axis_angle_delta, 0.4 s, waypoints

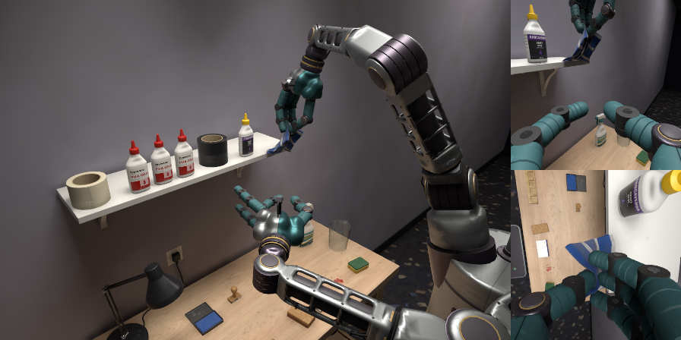R 141 -792 1690, 13 -25 -96, -2 -97 25, 0, tips 0 -14 232, 37 1 233, 0 15 236, -37 2 233. L 372 -584 1522, -80 -60 4, -60 80 1, 23, tips 0 27 232, 37 -164 207, 0 -24 234, -37 -164 207. Camera 1111 103 2103, -60 -68 -42, -75 66 -1

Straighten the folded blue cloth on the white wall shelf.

right position: 0.2 0.6 -5.9; rotation: 0.98 -0.06 0.20 1.7; gripper: 0.0; thumb: 0.0 0.8 -0.3; index: 0.0 0.0 0.0; middle: 0.0 -0.8 -0.3; ring: 0.0 0.0 0.0
left position: 0.0 -0.1 0.0; rotation: 0.40 -0.11 0.91 0.2; gripper: 2.3; thumb: 0.0 0.0 0.0; index: 0.0 0.0 0.1; middle: 0.0 0.0 0.0; ring: 0.0 0.0 0.0
